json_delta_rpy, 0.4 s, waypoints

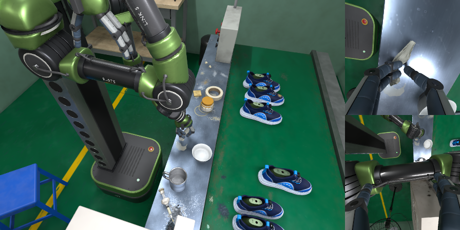R 262 -217 1399, 0 0 -100, 100 0 0, 126, tips 0 -75 146, 12 74 147, -12 74 147. L 453 4 767, 12 2 -99, 98 12 13, 3, tips 0 11 145, 12 -8 146, -12 -9 146. Camera 573 -612 1680, -19 61 -77, 96 29 -1

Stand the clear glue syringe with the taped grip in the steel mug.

{"right": {"position": {"x": 0.3, "y": -0.1, "z": -0.2}}, "left": {"position": {"x": -1.0, "y": -17.8, "z": -1.7}, "rotation": {"roll": 0.1, "pitch": 0.2, "yaw": 5.1}, "grip": 0.04, "thumb": {"thumb_x": 0.0, "thumb_y": 0.0, "thumb_z": 0.4}, "index": {"index_x": 0.0, "index_y": -2.7, "index_z": 1.0}, "middle": {"middle_x": 0.0, "middle_y": -1.0, "middle_z": 1.0}}}
